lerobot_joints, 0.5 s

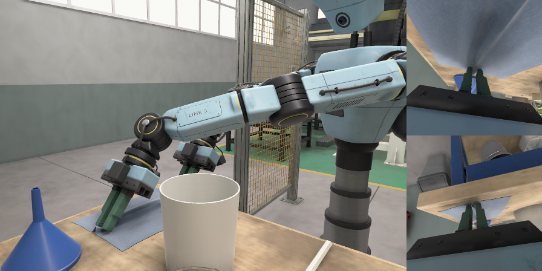R joints 76 -3 -92 62 -120 45 -152, 569 162 917, 45 47 -76, -72 69 0, 10. L joints 83 6 -120 18 77 -57 76, 718 316 917, 44 47 -77, -74 67 -1, 11. Torso joints 303. Camera 583 849 1194, -10 -98 -19, -99 10 0
{"right_j1.pos": 75.5, "right_j2.pos": -3.0, "right_j3.pos": -91.9, "right_j4.pos": 61.8, "right_j5.pos": -120.1, "right_j6.pos": 44.7, "right_j7.pos": -151.9, "right_grip.pos": 9, "left_j1.pos": 82.6, "left_j2.pos": 5.7, "left_j3.pos": -119.7, "left_j4.pos": 18.3, "left_j5.pos": 76.8, "left_j6.pos": -57.1, "left_j7.pos": 76.3, "left_grip.pos": 10, "t1.pos": 303.0}

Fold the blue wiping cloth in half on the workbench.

{"right_j1.pos": 75.3, "right_j2.pos": -3.5, "right_j3.pos": -92.2, "right_j4.pos": 60.8, "right_j5.pos": -120.0, "right_j6.pos": 44.6, "right_j7.pos": -152.5, "right_grip.pos": 1, "left_j1.pos": 80.4, "left_j2.pos": 2.7, "left_j3.pos": -118.2, "left_j4.pos": 10.9, "left_j5.pos": 78.4, "left_j6.pos": -56.3, "left_j7.pos": 71.6, "left_grip.pos": 0, "t1.pos": 302.7}
